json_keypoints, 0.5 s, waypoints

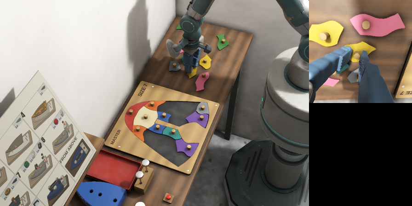R 486 30 21, 2 5 -100, 27 96 5, 22. Camera 76 1197 1336, 28 -56 -78, -92 -39 -5
{"arm": {"points": [484.2, 25.0, 140.7, 480.5, 10.2, 19.9, 491.6, 50.6, 21.9]}}

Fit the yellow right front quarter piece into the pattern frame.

{"arm": {"points": [483.9, 25.8, 137.3, 480.3, 11.0, 16.4, 491.4, 51.5, 18.4]}}
